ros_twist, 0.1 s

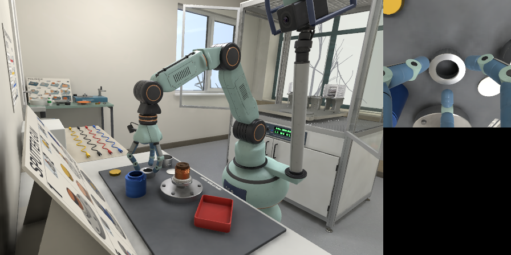R 490 1 44, 0 0 -100, -97 23 0, 53, tips 0 -34 146, 30 16 146, -30 18 146. Base. Camera 811 653 351, -59 -77 -23, -80 60 5

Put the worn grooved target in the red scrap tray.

twist: {linear: {x: 0.000, y: 0.044, z: 0.158}, angular: {x: 0.00, y: 0.00, z: 0.00}}
gripper: {position: 0.055}
thumb: {thumb_x: 0.000, thumb_y: -0.015, thumb_z: -0.001}
index: {index_x: 0.000, index_y: 0.000, index_z: 0.000}
middle: {middle_x: 0.000, middle_y: 0.000, middle_z: 0.000}
cmd_vel: {linear: {x: 0.000, y: 0.000}, angular: {z: 0.00}}
